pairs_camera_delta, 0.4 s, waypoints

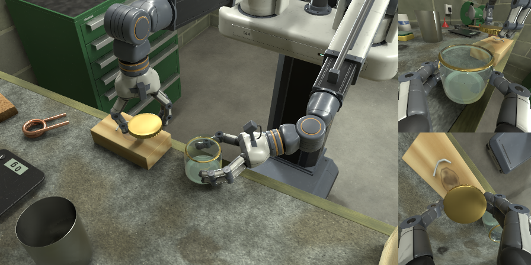R -128 -23 818, 1 72 69, 93 -27 26, 71, tips 0 -45 145, 12 42 147, -12 45 146. L 12 64 808, -97 25 7, -13 -69 72, 76, tips 0 48 145, 12 -46 147, -12 -45 146. Camera 645, -1 -72 -69

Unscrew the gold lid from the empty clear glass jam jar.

R: position x=-8 y=+14 z=+20 rotation rx=+0.2 ry=+5.1 rz=+4.9 grip=-15 thumb thumb_x=+0 thumb_y=+15 thumb_z=-1 index index_x=+0 index_y=-9 index_z=+0 middle middle_x=+0 middle_y=-15 middle_z=-1 | L: position x=+0 y=+0 z=+0 rotation rx=+0.1 ry=+0.0 rz=+0.0 grip=-15 thumb thumb_x=+0 thumb_y=-37 thumb_z=-8 index index_x=+0 index_y=+31 index_z=-5 middle middle_x=+0 middle_y=+31 middle_z=-5
